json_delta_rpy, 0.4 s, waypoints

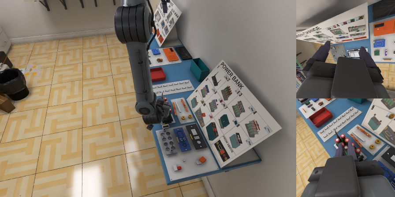R 116 -414 919, 45 70 -55, 84 -54 -1, 17. L 325 329 1114, 20 30 -93, -41 -84 -35, 94. Base. Camera -84 -1002 1622, 14 67 -73, 98 -20 0

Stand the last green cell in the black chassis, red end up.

{"right": {"position": {"x": -3.3, "y": -4.0, "z": -6.3}, "rotation": {"roll": 2.8, "pitch": -2.5, "yaw": 0.0}, "grip": 0.00}, "left": {"position": {"x": -0.1, "y": 0.1, "z": 0.0}}}
